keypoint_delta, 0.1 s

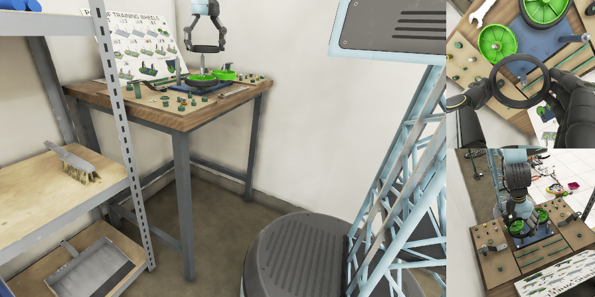R -74 59 998, 0 100 0, -96 0 -27, 120, tips 0 -74 176, 30 63 178, 0 69 178, -30 63 178. Base. Camera 1012, 2 49 87, 100 -3 0

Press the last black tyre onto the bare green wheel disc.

R533499481487499494516500502t500524501i500489501m500484501r500489501
